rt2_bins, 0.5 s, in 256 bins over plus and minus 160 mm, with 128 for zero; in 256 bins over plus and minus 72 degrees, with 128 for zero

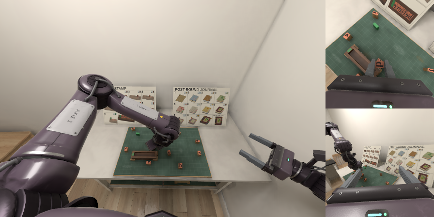R 467 -236 1075, 51 86 -8, 86 -51 -5, 110. L 454 186 895, 29 40 -87, 81 -58 1, 25. Base. Camera 135 23 1475, 72 23 -66, 30 -95 0

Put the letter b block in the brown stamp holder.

0 128 128 128 128 128 128 0 99 124 124 128 128 198 255 128 128 128
